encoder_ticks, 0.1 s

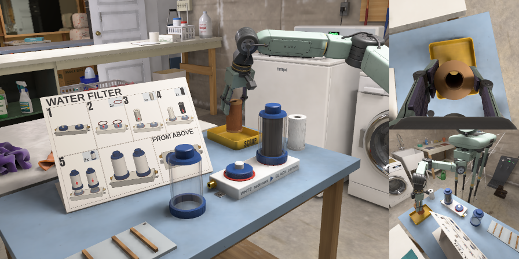R joints 45 102 -83 95 -95 87 -116, 828 12 930, 33 -8 -94, -23 -97 0, 55. Torso joints 616. Camera -40 890 1264, 74 -59 -32, -64 -77 -5
2565,3211,1107,3134,965,3043,733,55,616

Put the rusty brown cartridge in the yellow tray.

2570,3194,1088,3150,944,3025,744,46,616
